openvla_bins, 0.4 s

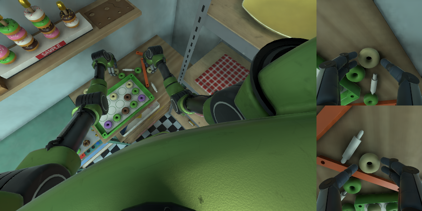R -64 -286 963, 0 33 94, 66 71 -25, 53, tips 0 -36 145, 12 34 146, -12 35 146. L -330 -270 959, 0 33 94, 6 -94 33, 54, tips 0 35 145, 12 -35 147, -12 -36 147. Base. Camera 848, 0 -33 -94

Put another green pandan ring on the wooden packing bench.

109 172 97 129 115 93 173 128 118 128 128 139 128 128 138 128 129 155 100 129 139 159 172 128 138 128 128 119 128 128 119 128 128 128 128
